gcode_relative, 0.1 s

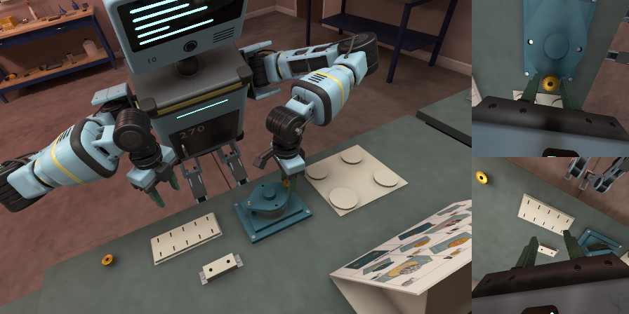R 392 -183 193, 0 0 -100, -62 78 0, 50. L 444 138 102, 0 0 -100, -100 9 0, 40. Base. Camera 883 -104 676, -72 18 -67, 37 91 -16

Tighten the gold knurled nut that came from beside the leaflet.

T2 G91 G1 X0.0 Y0.0 Z0.0 A0.0 B0.1 C0.2 S39.9
